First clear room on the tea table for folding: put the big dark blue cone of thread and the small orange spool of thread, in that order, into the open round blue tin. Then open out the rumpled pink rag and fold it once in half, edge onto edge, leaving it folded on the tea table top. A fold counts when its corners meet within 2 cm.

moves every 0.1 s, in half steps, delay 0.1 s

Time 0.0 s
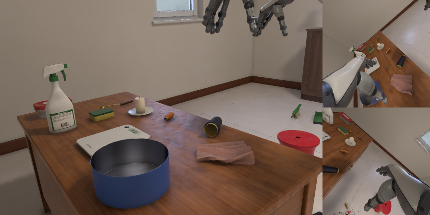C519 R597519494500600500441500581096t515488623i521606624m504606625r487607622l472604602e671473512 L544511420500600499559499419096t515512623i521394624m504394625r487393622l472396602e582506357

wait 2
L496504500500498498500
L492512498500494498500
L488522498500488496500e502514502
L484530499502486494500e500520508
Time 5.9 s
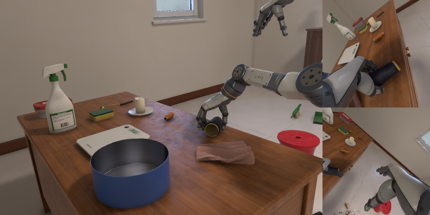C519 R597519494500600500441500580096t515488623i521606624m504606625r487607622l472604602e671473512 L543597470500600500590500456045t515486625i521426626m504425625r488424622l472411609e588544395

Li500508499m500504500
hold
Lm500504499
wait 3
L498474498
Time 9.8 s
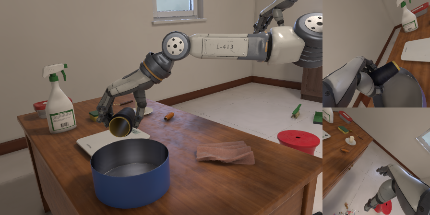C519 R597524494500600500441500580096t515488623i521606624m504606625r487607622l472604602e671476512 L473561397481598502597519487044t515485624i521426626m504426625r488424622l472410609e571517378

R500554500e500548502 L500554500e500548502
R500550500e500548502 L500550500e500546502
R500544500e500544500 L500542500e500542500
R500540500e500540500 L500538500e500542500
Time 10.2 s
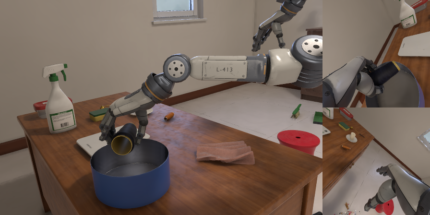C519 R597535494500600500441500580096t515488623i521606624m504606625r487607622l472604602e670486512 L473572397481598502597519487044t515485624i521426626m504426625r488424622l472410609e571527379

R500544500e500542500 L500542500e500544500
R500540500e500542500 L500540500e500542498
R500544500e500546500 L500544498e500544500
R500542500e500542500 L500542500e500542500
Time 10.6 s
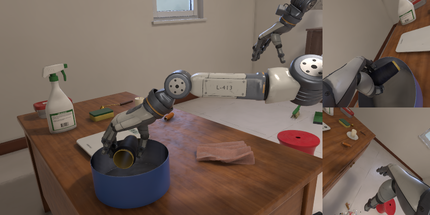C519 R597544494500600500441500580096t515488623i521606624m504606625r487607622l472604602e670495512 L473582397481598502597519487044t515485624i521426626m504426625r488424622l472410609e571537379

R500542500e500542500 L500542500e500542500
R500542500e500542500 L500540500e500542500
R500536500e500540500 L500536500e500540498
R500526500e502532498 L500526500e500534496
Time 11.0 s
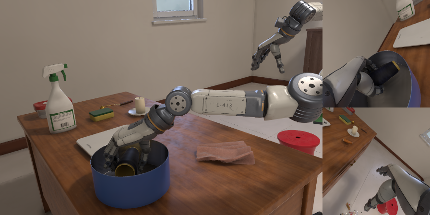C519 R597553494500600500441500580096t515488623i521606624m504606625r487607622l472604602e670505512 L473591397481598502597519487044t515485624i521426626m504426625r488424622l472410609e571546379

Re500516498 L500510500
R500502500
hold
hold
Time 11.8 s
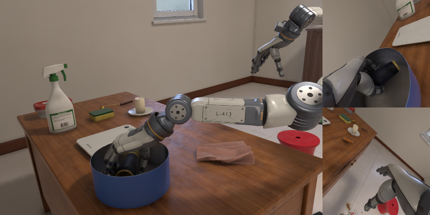C519 R597555494500600500441500580096t515488623i521606624m504606625r487607622l472604602e671509512 L471595397480598503597521487044t516485624i521427626m504426625r488425621l472410609e571550379

L496504500
hold
L500500500
Lt500490499i500505499m500502499r500501500
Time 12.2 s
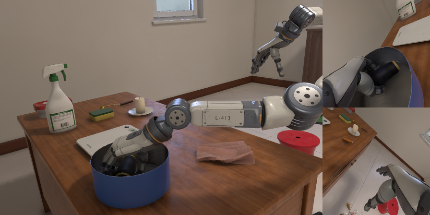C519 R597555494500600500441500580096t515488623i521606624m504606625r487607622l472604602e671509512 L470596397478597503597522487044t516485625i520427625m504426625r487425621l472410609e570551381

L500502498t500497500i500502500m500501500
L500504500t500501500i500499500m500499500r500499500l500499500
Lt500503500i500497500m500497500r500497500l500497499
L500502500t500505500i500495500m500495500r500494500l500495498
Lt500506500i500491500m500492500r500492500
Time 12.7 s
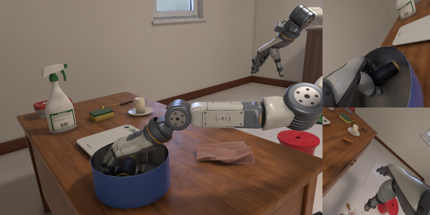C519 R597555494500600500441500580096t515488623i521606624m504606625r487607622l472604602e671509512 L470596397478597503597522487048t516488625i520425625m504425625r487424621l472409609e570551381

L500496500t499503500i500493500l500501500
L500474500t499499500l500504501
L500448500l500506501
L502426500l499501500
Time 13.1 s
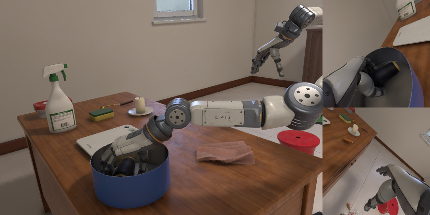C519 R597556494500600500441500580096t515488623i521606624m504606625r487607622l472604602e671509512 L470594397478597503597522487060t515492625i520417625m504417625r487416621l473411609e570551380

L502416504500502500500l499499499
L509420528500504500500l499499499
L518438555500506500500l499497499
L525464579500508500500l499497499
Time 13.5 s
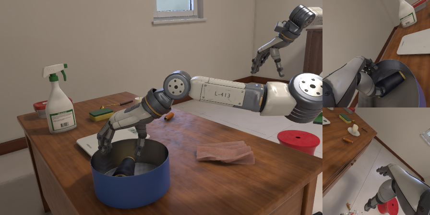C519 R597555494500600500441500581096t515488623i521606624m504606625r487607622l472604602e671509512 L471577399478597503596523486059t515490625i520416625m504417625r487416621l473417611e570545377

L530490595500508500500
L532502605502510500500
L532504605502510502500
L532504607500510500500
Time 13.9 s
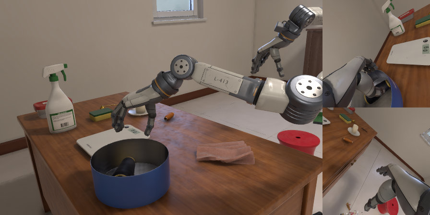C519 R597556494500600500441500580096t515488623i521606624m504606625r487607622l472604602e670509512 L477573418477597505595523480059t515490625i520416625m504417625r487416621l473417611e569547380

L532502607500510500500
L530502603500510500500
L532504607500510500500
L532502603502510500500
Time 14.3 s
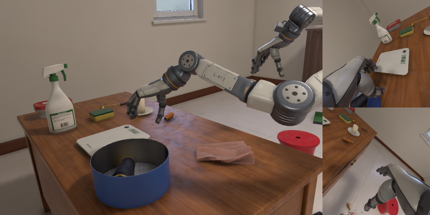C519 R597555494500600500441500581096t515488623i521606624m504606625r487607622l472604602e670509512 L485573442477597506593524473059t515490625i520416625m504417625r487416621l473417611e568552390

L532502603502510502500
L532504607500510502500
L532504605500510500500
L532502603500508500500
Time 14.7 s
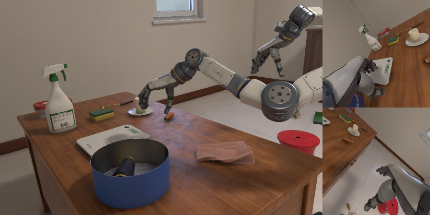C519 R597555494500600500441500581096t515488623i521606624m504606625r487607622l472604602e671509512 L492574465477597509591525466059t515490625i520416625m504417625r487416621l473417611e568555403

L532504603500508500500
L532510605502510502500
L530516601502512502500
L526532591500512502500
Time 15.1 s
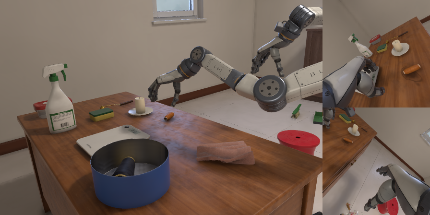C519 R597555494500600500441500581096t515488623i521606624m504606625r487607622l472604602e670509512 L500575488477597510588525460059t515490625i520416625m504417625r487416621l473417611e570554419

L525544581500512502500
L518544557500510500500
L511532538502508500500
L505518520
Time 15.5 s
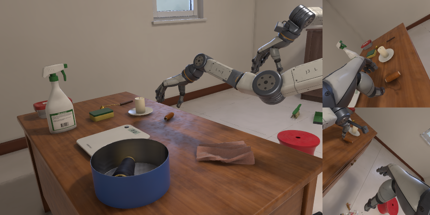C519 R597556494500600500441500581096t515488623i521606624m504606625r487607622l472604602e670509512 L505582505478597512584525453059t515490625i520416625m504417625r487416621l473417611e575553432

hold
hold
L500500498
hold
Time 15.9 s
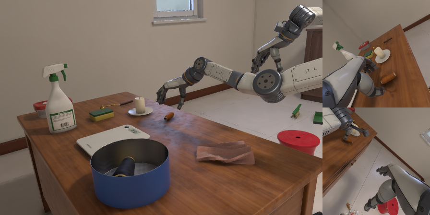C519 R597556494500600500441500580096t515488623i521606624m504606625r487607622l472604602e671509512 L506585507478597513583526451059t515490625i520416625m504417625r487416621l473417611e575553433

L498502500t500496500i501505500m500505500r500505500l499498498
L494516510500498504500l499504498
L491530522502498506500t500496500i500505500m500505500r500505500
L491542524504498506500t500496500i500505500m500504500r500504500l500502499
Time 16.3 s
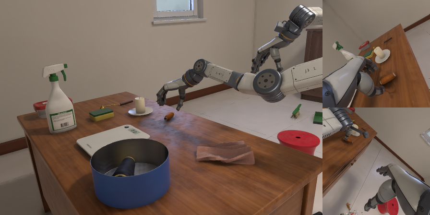C519 R597556494500600500441500581096t515488623i521606624m504606625r487607622l472604602e671509512 L505587509476596513583528452051t515487625i521421625m504421625r487420621l472420609e576553434

L493546518504498506500t500496500l500501500
L496542510502498504500t500500499i500501500m500500501
L500534504t500493499i500504500m500502500
L500520500t500499500i500501500m500501500
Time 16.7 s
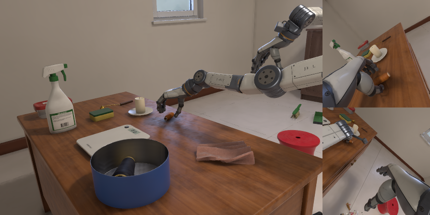C519 R597556494500600500441500581096t515488623i521606624m504606625r487607622l472604602e671509512 L504596512473595515583531454045t515484624i521424625m504424626r487424621l472422609e579551440

Lt500493499i500504499m500503499
L500500500t500501500i500498500m500499500
Lm500499500
Lt500497500i500504500m500505500r500505500l500505500
L500502500t500496501i500505500m500505500
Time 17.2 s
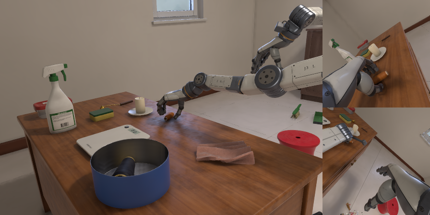C519 R597556494500600500441500580096t515488623i521606624m504606625r487607622l472604602e671509512 L504598512473595516583531454041t515481624i521425625m504425625r487424621l472422609e580551441

L500504500i500505500m500505500r500505500l500505500
Lt500497500i500504500m500505500r500505500l500505500
Lt500496500i500505500m500505500r500505500l500505500
Lt500495500i500505500m500505500r500505500l500505500
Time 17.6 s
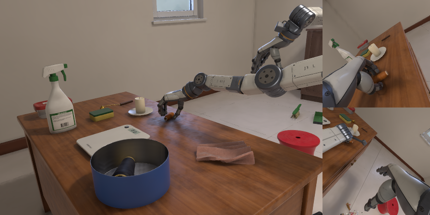C519 R597555494500600500441500580096t515488623i521606624m504606625r487607622l472604602e671509512 L504598512473595515583531454028t515476624i521432625m504432625r487431621l472429609e580551441

Li500505500m500505500r500505500l500505500
Lt500495500i500505500m500505500r500505500l500505500
Lt500495500i500505500m500501500r500505500l500505500
L502490498t500497499i500501499r500506500l501505500
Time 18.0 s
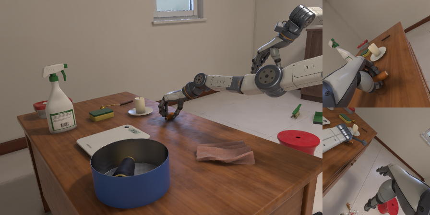C519 R597555494500600500441500580096t515488623i521606624m504606625r487607622l472604602e671509512 L504598512473595515583531454019t515471625i521437626m504437626r487437621l472436609e580551441

L506468496500498500500t500493498i500503499m500502499r500504500
L512438492500496498500t501489496i499505498m500504498
L518414487498496498500l500501500
L515408471498494498500t501489497i500507498m500505499r500502499l500502500e476498461
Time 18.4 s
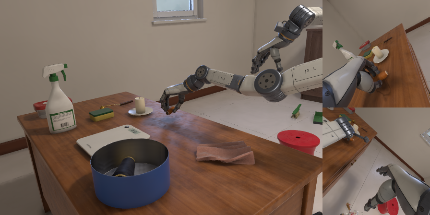C519 R597556494500600500441500580096t515488623i521606624m504606625r487607622l472604602e671509512 L506589511473595515584531456018t516470624i521437625m504437625r487441622l473440609e578554437

L506420444500492498500m500504499
L495446420500492496500
L484470405498492496500t500489497
L476490397498492496500
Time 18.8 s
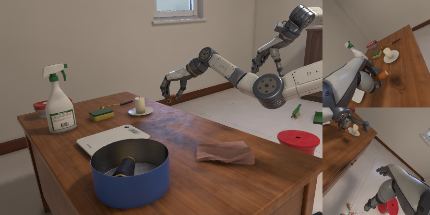C519 R597555494500600500441500580096t515488623i521606624m504606625r487607622l472604602e671509512 L506574498474596513587529460017t516470624i521438625m504438625r487442621l473442609e573555426

L472498393498492496500
L472500393500492496500
L474500395500492496500
L474500395498490498500
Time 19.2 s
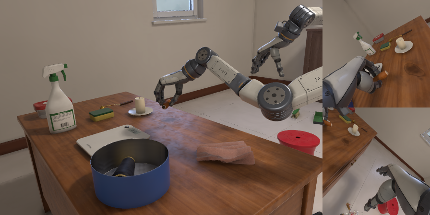C519 R597555494500600500441500580096t515488623i521606624m504606625r487607622l472604602e671509512 L500574475475596511590527466017t516470624i521438625m504438625r487442621l473442609e570557410

L474500397498490498500
L474500399498492496500
L474498399500492496500
L474498397500492498500
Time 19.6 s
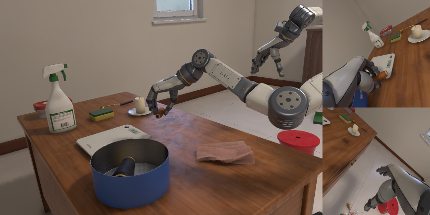C519 R597556494500600500441500580096t515488623i521606624m504606625r487607622l472604602e671509512 L494574452477597508593525471017t516470624i521438625m504438625r487442621l473442609e569556394

L474500395498492498500e507472432
L474500397498492496500
L474500397498490496500
L474500399498490498500t499489497i499507498r501500500
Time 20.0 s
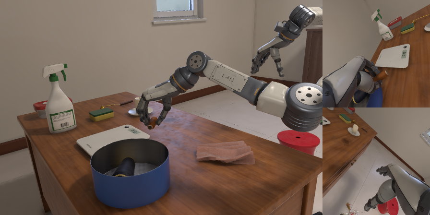C519 R597555494500600500441500580096t515488623i521606624m504606625r487607622l472604602e671509512 L488574429479598506595522477017t516470624i521438625m504438625r487442621l473442609e571551379

L474500399498492498500
L474500401500492498500
L474500403500492498500
L479500417498492498500
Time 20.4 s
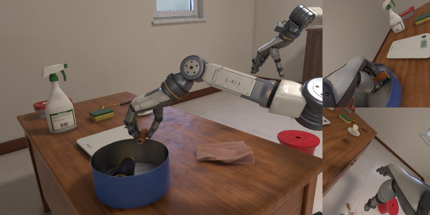C519 R597556494500600500441500580096t515488623i521606624m504606625r487607622l472604602e671509512 L482574407480598504596520483017t515470624i521438625m504438625r488442621l473442609e573547370

L485500435498494498500
L490500458
L495500482498498500500
hold
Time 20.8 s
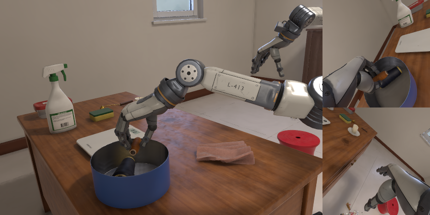C519 R597556494500600500441500580096t515488623i521606624m504606625r487607622l472604602e671509512 L479574395481598503597519486017t515470624i521438625m504438625r488442621l473442609e574545368

hold
hold
L502520500500500494500
L504540500500500488500
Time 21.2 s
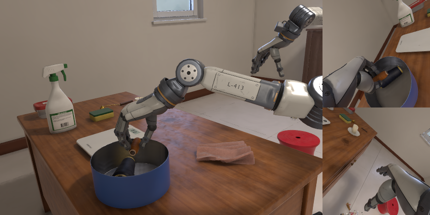C519 R597555494500600500441500580096t515488623i521606624m504606625r487607622l472604602e671509512 L479575395481598502597519487017t515470624i521438625m504438625r488442621l473442609e574545368

L504556498500500488500
L504562500500500492500
L504560500
L502548500500500498500
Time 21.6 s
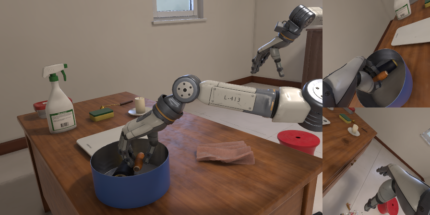C519 R597556494500600500441500580096t515488623i521606624m504606625r487607622l472604602e671509512 L480587395489599502598511487017t515470624i521438625m504438625r488442621l473442609e574547370

L502536498
L500528500
L500528500
L502534500
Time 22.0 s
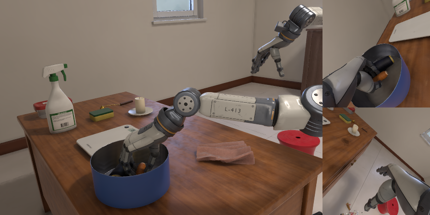C519 R597555494500600500441500580096t515488623i521606624m504606625r487607622l472604602e671509512 L480593395488599502598512487017t515470624i521438625m504439625r488442621l473442609e574551371

L504536500
R498502500
hold
hold
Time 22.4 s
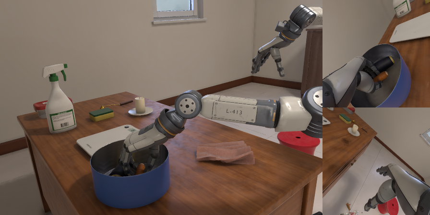C519 R598555494499600500441500580096t515488623i521606624m504606625r487607622l472604602e671509512 L480593395485599502598515487016t516472624i521439625m504441624r488442621l473442609e575552371

L510522498499500482500t500487497
L516514495499500476500
L514518495499500482500
L512522498
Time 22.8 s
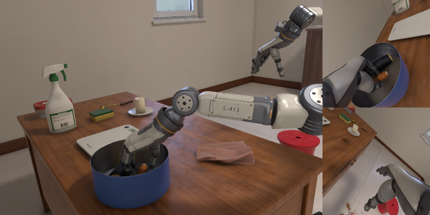C519 R598556494500600500441500581096t515488623i521606624m504606625r487607622l472604602e671509512 L482594394494600501599507487017t516471625i521439625m504439625r488442621l473442609e574550372

L506514502
L502508500500500498500m500504499
L500502500500500498500
L500500500
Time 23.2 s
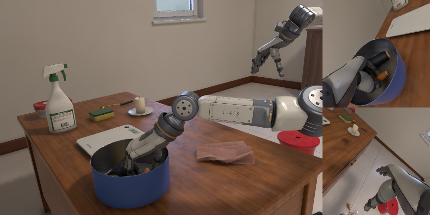C519 R597555494500600500441500581096t515488623i521606624m504606625r487607622l472604602e671509512 L483597394496600501599504487017t516471625i521439625m504439625r488442621l473442609e574551373

hold
hold
Lt500491498i500504499m501503499
Lt500497500i500501500m500501500
Lt500501500i500499500m500499500r500499500l500499500
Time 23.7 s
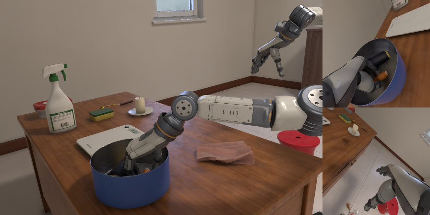C519 R597555494500600500441500580096t515488623i521606624m504606625r487607622l472604602e671509512 L483597394497600501599504487017t516471625i521439625m504439625r488442621l473442609e573551373

Lt500503500i500497500m500497500r500496500l500496500
Lt500505500i500495500m500495500r500494500l500494500
Lt500504500i500495500m500493500r500491500l500489500
Lt500501500m500493500
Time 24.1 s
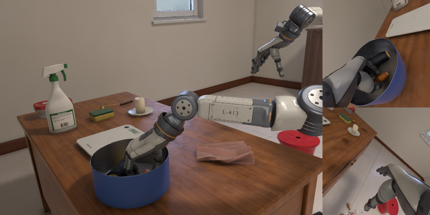C519 R597556494500600500441500580096t515488623i521606624m504606625r487607622l472604602e671509512 L483597394496600501599504487023t515474625i521435625m504436625r488438621l473438609e574551373

hold
Lm500497500r499498500
hold
hold
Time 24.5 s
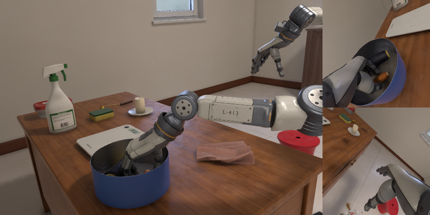C519 R597556494500600500441500580096t515488623i521606624m504606625r487607622l472604602e671509512 L483597394496600501599504487029t515475625i521432625m504430625r488432621l473430609e574551373

hold
L500500500m501500500
R500494500e500494500 L500494500m501501500e500490498
R500484500e500484500 L500484500e500480498
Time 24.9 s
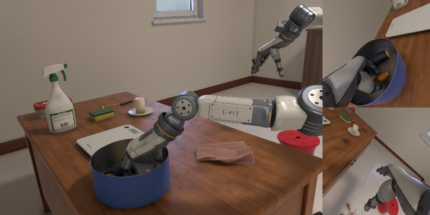C519 R597555494500600500441500580096t515488623i521606624m504606625r487607622l472604602e671509512 L483597394497600501599504487030t515475625i521432625m504429625r487431621l473429609e574551373

R500472500e500472500 L500472500m500502500e500470498
R500464500e500464500 L500464500e500464498
R500454500e500458498 L500454500e500460498
R500454500e500458500 L500456500e500460498
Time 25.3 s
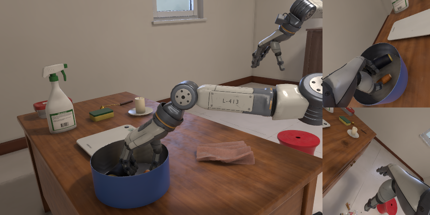C519 R597549494500600500441500581096t515488623i521606624m504606625r487607622l472604602e671503512 L483590394496600501599504487029t515475625i521432625m505431625r487431621l473429609e573545373

R500458500e500460500 L500458500e500460500
R500462500e500460500 L500462500e500462500
R500464500e500462500 L500464500e500464500
R500464500e500466500 L500466500e500464500
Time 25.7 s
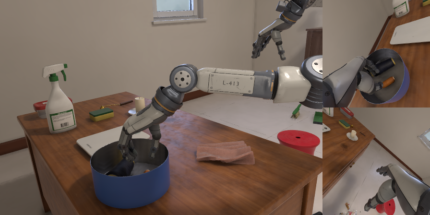C519 R597539494500600500441500580096t515488623i521606624m504606625r487607622l472604602e671494512 L483581394496600501599504487029t515475625i521432625m505432625r487431621l473429609e573536372

R500464500e500466500 L500464500e500464500
R500466500e500466500 L500464500e500466500
R500464500e500464500 L500464500e500464500
R500464500e500462500 L500464500e500464500
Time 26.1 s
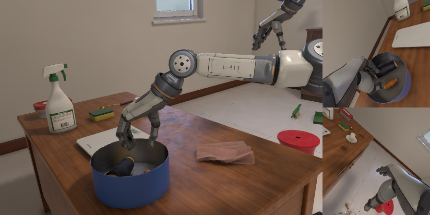C519 R597531494500600500441500580096t515488623i521606624m504606625r487607622l472604602e671487512 L483573394497600501599504487029t515475625i521432625m505432625r487431621l473429609e573528372

R500466500e500464500 L500466500e500464500
R500466500e500466500 L500468500e500466500
R500466500e500466500 L500466498e500466500
R500464500e500466500 L500464500e500464500
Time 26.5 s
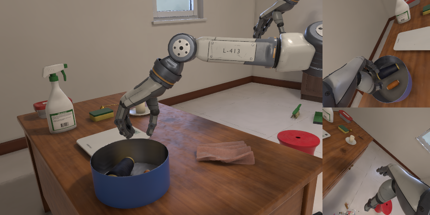C519 R597524494500600500441500580096t515488623i521606624m504606625r487607622l472604602e671479512 L483565394496600501599504487029t515475625i521432625m505432625r487431621l473429609e573521372

R500464500e500464500 L500464500e500464500
R500466500e500464500 L500464500e500464500
R500464500e500464500 L500464500e500464500
R500466500e500466500 L500466500e500466500
